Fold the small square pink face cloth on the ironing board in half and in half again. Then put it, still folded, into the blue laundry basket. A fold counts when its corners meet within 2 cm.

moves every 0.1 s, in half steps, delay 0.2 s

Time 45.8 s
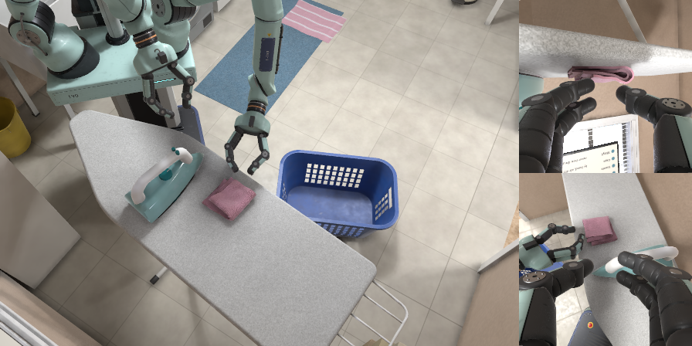C559 R443726440534580450417500444033t500472676i515526678m485527678e351630515 L489776423479533408598501478028t500526677i515476678m485475678e500668509

L543484450
L534486446
L524490444
L514494446
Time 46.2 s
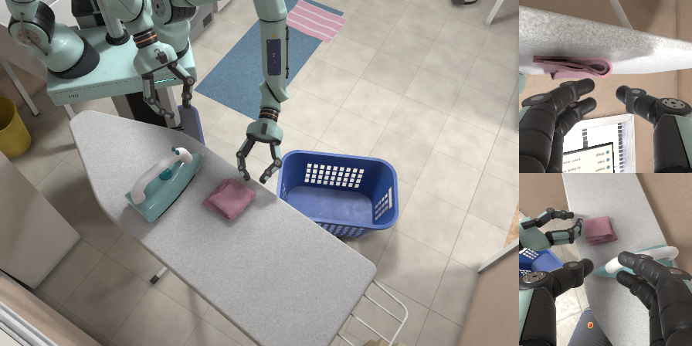C559 R443726440534580450417500444033t500472676i515526678m485527678e351630515 L498773413479533408598501478028t500526677i515476678m485475678e500668508

L501502462
L494512478
L491514491
L489512501
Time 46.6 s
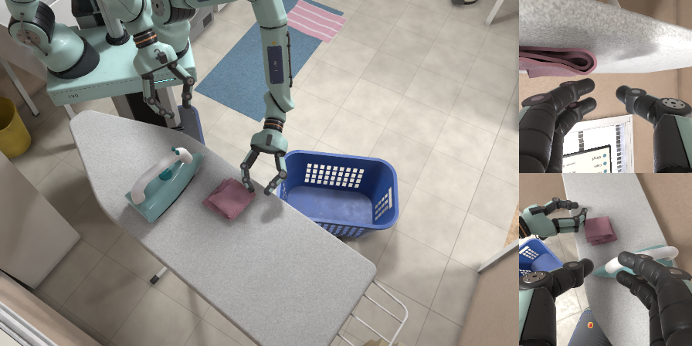C559 R443726440534580450417500444033t500472676i515526678m485527678e351630515 L500773403479533408598501478028t500526677i515476678m485475678e499670504

L486508507
L485504510
L483502511
L485502510
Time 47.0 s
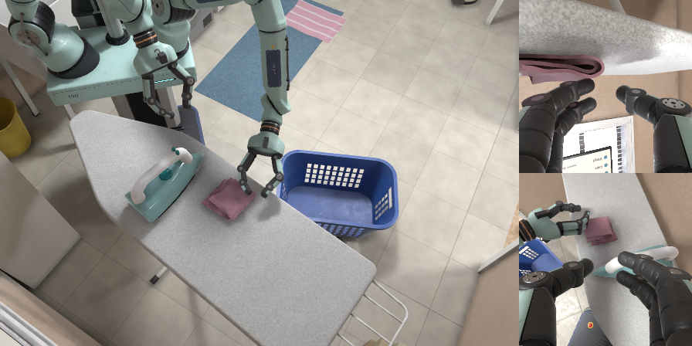C559 R443726440534580450417500444033t500472676i515526678m485527678e351630515 L498775403479533408598501478028t500526677i515476678m485475678e499672502

L486500509
L488500508
L493500503
hold
